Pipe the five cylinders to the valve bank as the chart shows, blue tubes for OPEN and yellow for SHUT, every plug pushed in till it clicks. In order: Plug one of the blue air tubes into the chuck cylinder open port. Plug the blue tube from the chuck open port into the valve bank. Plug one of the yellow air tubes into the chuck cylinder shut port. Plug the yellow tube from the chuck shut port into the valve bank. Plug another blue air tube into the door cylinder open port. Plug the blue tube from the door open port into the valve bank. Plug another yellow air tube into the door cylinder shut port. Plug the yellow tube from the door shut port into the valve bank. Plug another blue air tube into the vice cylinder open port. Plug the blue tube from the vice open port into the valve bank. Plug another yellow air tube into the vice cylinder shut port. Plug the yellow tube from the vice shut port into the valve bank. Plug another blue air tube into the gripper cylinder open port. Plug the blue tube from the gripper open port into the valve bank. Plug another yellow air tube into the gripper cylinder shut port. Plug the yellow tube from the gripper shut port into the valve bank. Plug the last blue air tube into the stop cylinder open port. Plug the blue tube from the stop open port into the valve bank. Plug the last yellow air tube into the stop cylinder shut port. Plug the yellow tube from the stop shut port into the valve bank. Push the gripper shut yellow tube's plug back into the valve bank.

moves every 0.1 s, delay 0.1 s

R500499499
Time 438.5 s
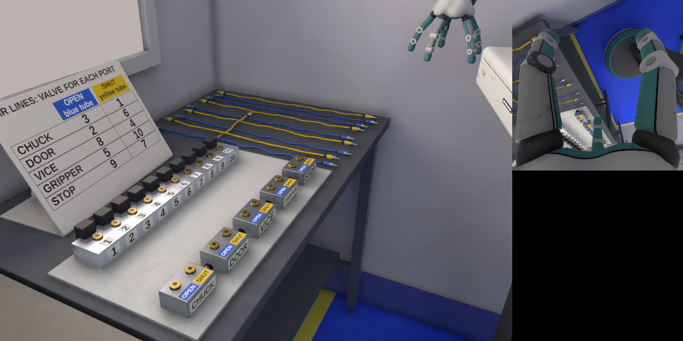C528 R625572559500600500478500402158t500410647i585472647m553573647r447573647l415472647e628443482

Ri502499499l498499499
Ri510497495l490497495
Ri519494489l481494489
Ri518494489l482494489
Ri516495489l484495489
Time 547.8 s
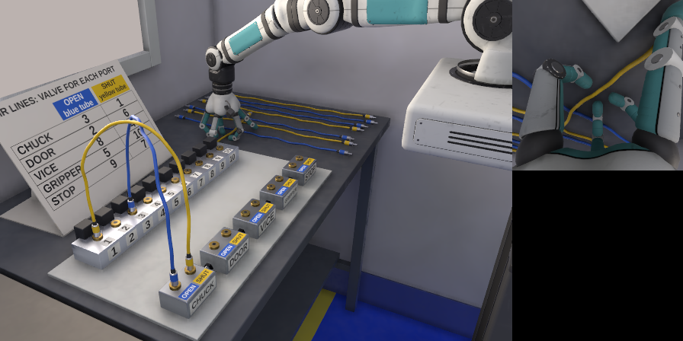C528 R472643573500600499421500562036t500474632i609465633m515521632r485521632l391465633e540537510

Rl497499497
Rl495499495
Rl497499497
Rt500501501m499499501r501499501
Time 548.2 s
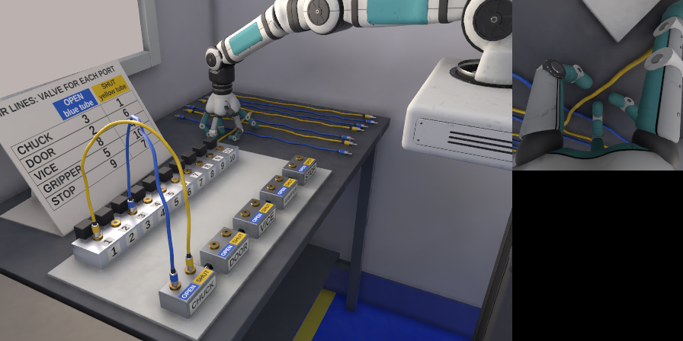C528 R472643573500600500421500562036t500474632i609465633m515521632r485521632l388464630e540537510

Rt500505501m497497501r503497501
Rr503496500
Rt500505500m497496500r503496500l501500501
Rt500504500m497496500r503496500
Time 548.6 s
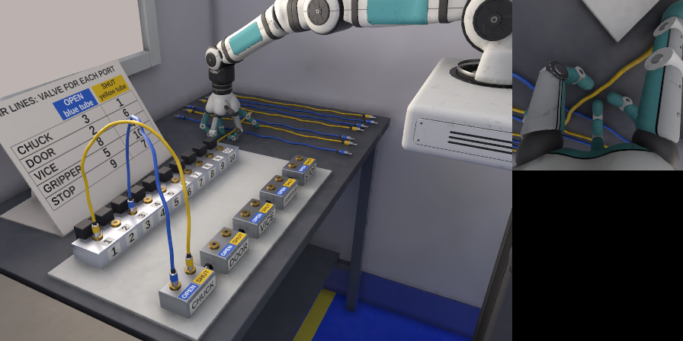C528 R472643573500600500421500562029t500478633i609465633m513519633r487518633l387463628e540537510

Rt500504500m497496500r503496500
Rt500504500m497496500r503496500
Rt500504500m497496500r503496500
Rt500504500m498496500r502496500
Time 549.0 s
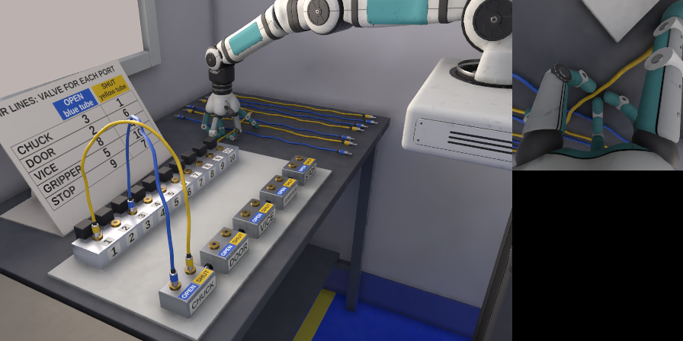C528 R472643573500600500421500562018t500483632i609465633m510514632r490513632l387463629e540537510

Rt500504501m498496501r502496501
Rt500504501m498496501r502497501
Rt500504501m497497501r503497501
Rt500505500m497496500r503496500
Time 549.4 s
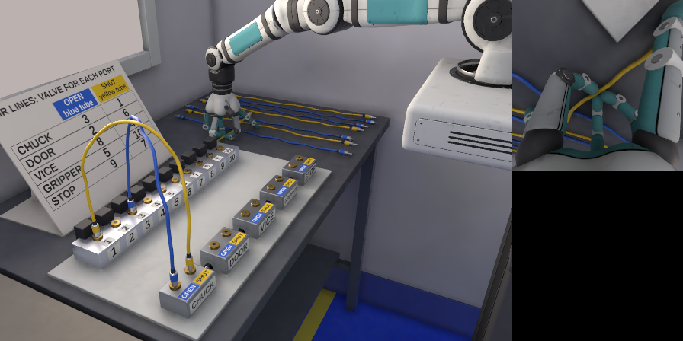C528 R472643573500600500421500562007t500488633i609465633m507509633r493509633l387463629e540537510

Rt500506499m496495500r504495500
Rt500501499m495494501r501499499
Rt500504497m497497497r503497497
Rt500509493i501499499m495494493r506494493l504501504
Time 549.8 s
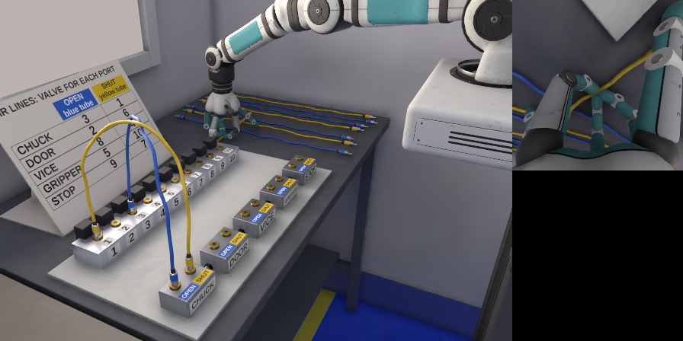C528 R472642574500600500421500562004t500490635i609465633m506507635r493508635l387463629e540537510

Rt500513490i498500502m493493491r507491491l506502505
R503501498t500513491i495501504m493491492r508490492l506502505
R503494498i494502505l506502505
R503485498i494502505l506502505
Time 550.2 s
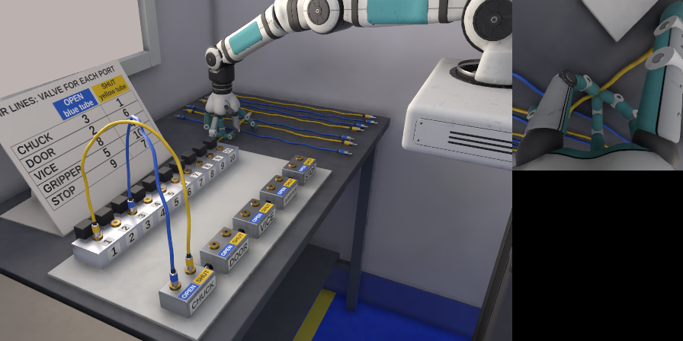C528 R472642573500600500421500562003t500491634i607465634m506507634r494508634l393465634e540536510

R503473499500502500500i495502504m493491491r508490491l506502505
R504466498500503500500t500512490l506502504
R505460497500504500500
R507457496500506500500
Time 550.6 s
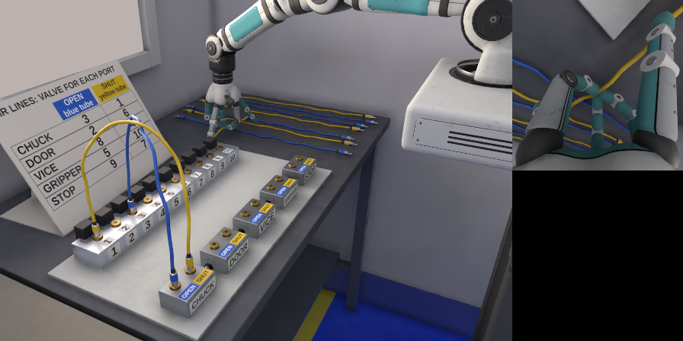C528 R473633573500600500423500563003t500491634i601467639m506507635r494508635l399467639e540524510

R513459494500511500500l504502502
R520464492500517499500i499500500l505502503
R528469489500526499500l505502503
R535475485499533500500l505501503
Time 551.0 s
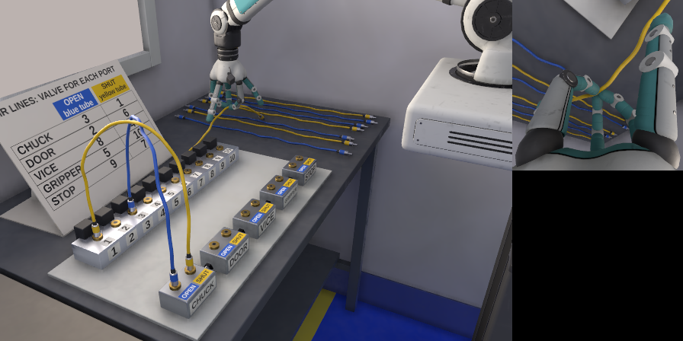C528 R479615571500600500435500576003t500491634i600468640m506507635r494508635l404469642e543504508

R540481483499536500500i496501502
R541486482500537499500i494502503
R541493481500537499500i494502503
R540499480499537500500i495502503
